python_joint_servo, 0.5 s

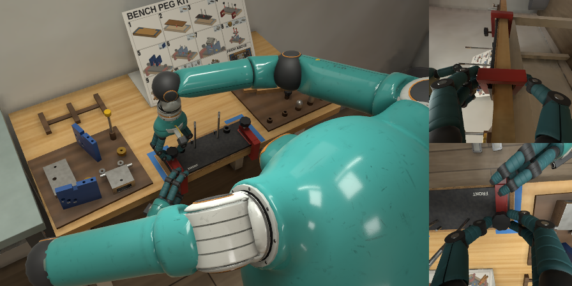R joints 90 9 -68 67 72 -91 -14, 457 115 64, 0 -1 -100, 2 100 -1, 24, tips 0 -22 145, 12 19 146, -12 21 147. L joints 50 60 -98 96 -117 -52 169, 398 123 -9, 53 -85 -1, -1 0 -100, 70, tips 0 46 145, 12 -42 147, -12 -41 147. Torso joints 462. Base. Camera -203 425 934, 54 -37 -75, -53 -85 3
right.servo_j([1.567, 0.153, -1.180, 1.177, 1.258, -1.585, -0.248])
right.gripper.move(0.024)
right.move_thumb(0.000, -0.022, 0.145)
right.move_index(0.012, 0.019, 0.146)
right.move_middle(-0.012, 0.021, 0.147)
left.servo_j([0.874, 1.052, -1.719, 1.672, -2.039, -0.902, 2.943])
left.gripper.move(0.070)
left.move_thumb(0.000, 0.046, 0.145)
left.move_index(0.012, -0.042, 0.147)
left.move_middle(-0.012, -0.041, 0.147)
torso.move(0.462)
base.move(0.000, 0.000, 0.000)

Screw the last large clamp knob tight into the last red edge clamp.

right.servo_j([1.508, 0.125, -1.088, 1.180, 1.160, -1.649, 0.826])
right.gripper.move(0.009)
right.move_thumb(0.000, -0.012, 0.142)
right.move_index(0.012, 0.013, 0.144)
right.move_middle(-0.012, 0.010, 0.144)
left.servo_j([0.871, 1.052, -1.719, 1.671, -2.040, -0.904, 2.941])
left.gripper.move(0.055)
left.move_thumb(0.000, 0.020, 0.142)
left.move_index(0.012, -0.026, 0.145)
left.move_middle(-0.012, -0.025, 0.145)
